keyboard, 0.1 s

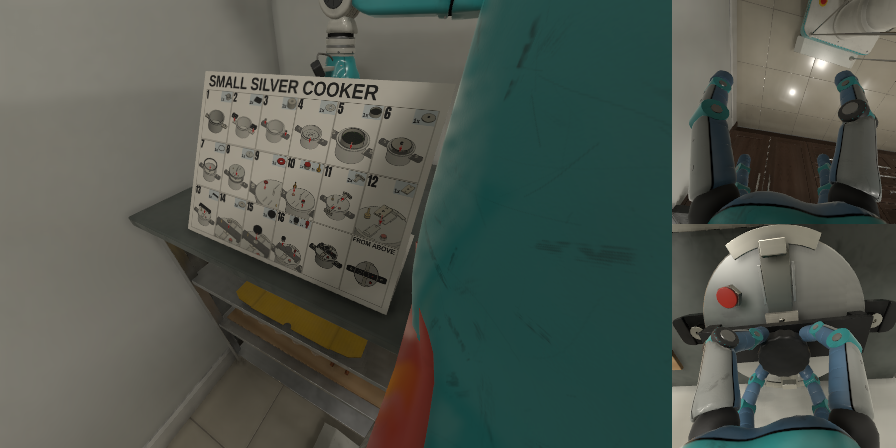R 9 137 580, 0 100 0, -26 0 97, 48, tips 0 -30 122, 31 0 122, 0 31 123, -30 0 122. L -344 149 -231, 0 100 0, 87 0 50, 126, tips 0 73 123, 73 0 123, 0 -73 123, -73 0 123. Base. Head -60 38. Camera 297, 0 61 79, 100 0 0

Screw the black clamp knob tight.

R> x15 thumb 0 -4 2 index 7 -1 3 middle 1 7 3 ring -6 -1 3
